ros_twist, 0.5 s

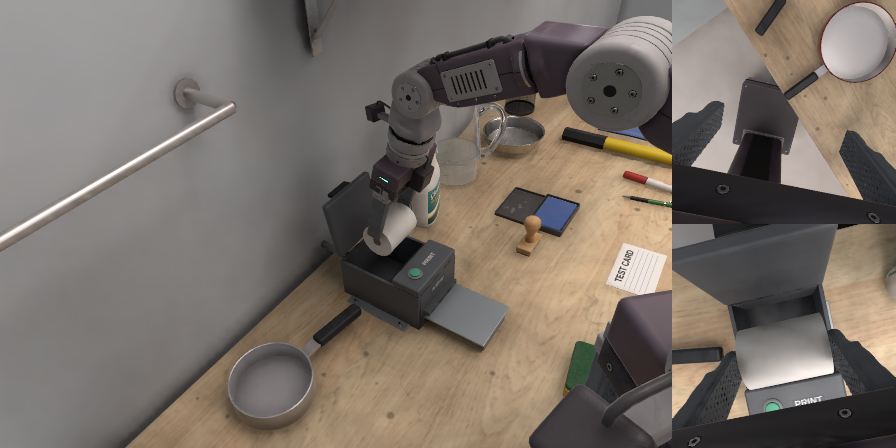R 445 -620 175, 19 -18 -97, -70 -71 0, 80. L 407 -19 420, 0 0 -100, 0 -100 0, 110. Camera 547 62 740, -1 -77 -64, -99 10 -11

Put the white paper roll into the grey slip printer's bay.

right_twist: {linear: {x: 0.022, y: -0.010, z: -0.048}, angular: {x: -0.02, y: -0.01, z: -0.02}}
right_gripper: {position: 0.074}
left_twist: {linear: {x: 0.000, y: 0.000, z: 0.000}, angular: {x: 0.00, y: 0.00, z: 0.00}}
left_gripper: {position: 0.110}
